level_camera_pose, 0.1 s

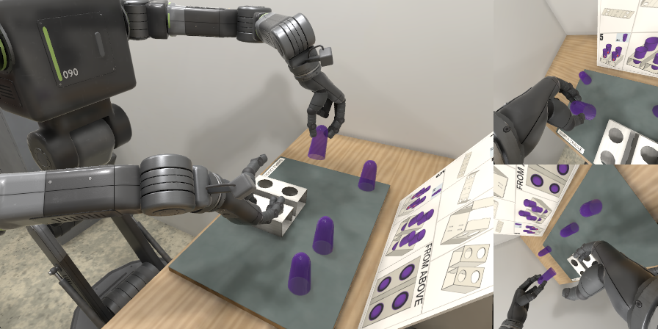R 32 336 496, 51 0 86, 30 94 -18, 72, tips 15 3 125, 23 90 125, 6 90 125, -10 40 66, -21 39 60. L 166 329 688, -13 98 -15, -92 -18 -35, 26, tips 15 -25 124, 24 -66 125, 7 -67 126, -10 -40 59, -22 -40 54. Base. Camera 1359, -1 52 86, 100 3 0
R508584374551500586530594482072t500500500i500500500m500500500r500500500l500500500 L541582422487598485408482465026t500500500i500500500m500500500r500500500l500500500 B500500500

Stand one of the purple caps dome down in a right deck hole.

Rl501500500 L538581418472589465414460467012t501483495i499507498m499510496r500499498l500499498
